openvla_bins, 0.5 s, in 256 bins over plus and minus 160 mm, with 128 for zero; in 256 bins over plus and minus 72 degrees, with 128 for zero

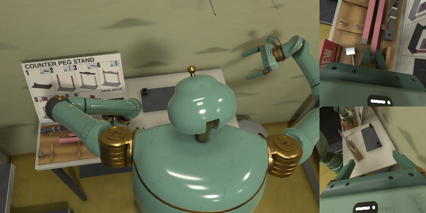R 378 -177 1268, -82 29 50, 1 -86 51, 110. L -234 107 1339, -57 48 67, -13 -85 51, 16. Base. Camera 1232, 0 -51 -86

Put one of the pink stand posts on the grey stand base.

128 128 128 128 128 128 255 129 117 109 128 128 128 0 128 128 128
